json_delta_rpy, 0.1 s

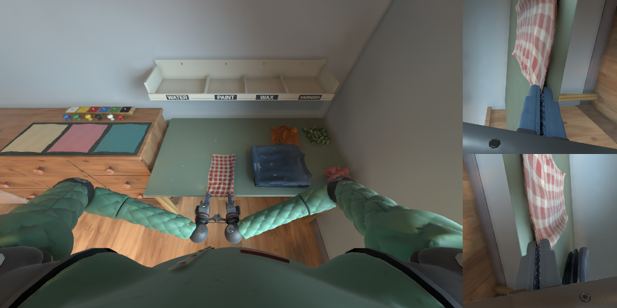R 483 11 771, 95 11 -29, 28 10 96, 3. L 484 134 770, 95 -9 -29, -28 10 -96, 3. Base. Head 0 52. Camera 136 2 1621, 61 0 -79, 0 -100 0

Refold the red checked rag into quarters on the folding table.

{"right": {"position": {"x": 1.4, "y": -0.2, "z": 3.9}, "rotation": {"roll": 0.0, "pitch": 2.8, "yaw": 0.0}, "grip": 0.05}, "left": {"position": {"x": 1.6, "y": -0.1, "z": 3.3}, "rotation": {"roll": 0.0, "pitch": 2.8, "yaw": 0.0}, "grip": 0.00}}
